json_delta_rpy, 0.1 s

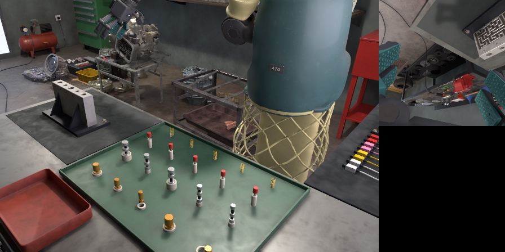R 468 -601 259, 33 -50 -80, 94 29 20, 112. Camera 1323 344 522, -74 -48 -48, -55 84 0

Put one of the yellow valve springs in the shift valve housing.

{"arm": {"position": {"x": 8.4, "y": 5.5, "z": 10.5}, "rotation": {"roll": -4.5, "pitch": 1.8, "yaw": 2.4}}}
